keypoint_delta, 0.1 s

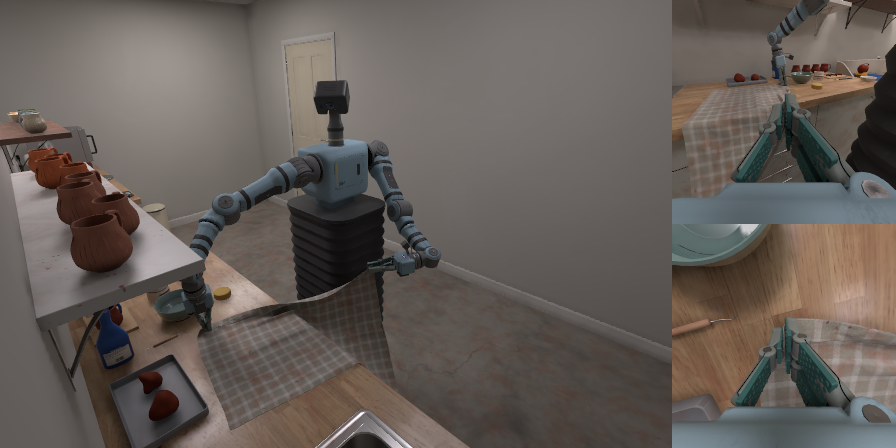R -458 742 958, -4 98 20, 89 -6 46, 2. L 105 644 1110, -97 2 -26, -26 0 97, 2. Camera 1678, -2 39 92, 100 4 0

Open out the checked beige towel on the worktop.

R494500496506501503497501499 L497510508500496500497496509
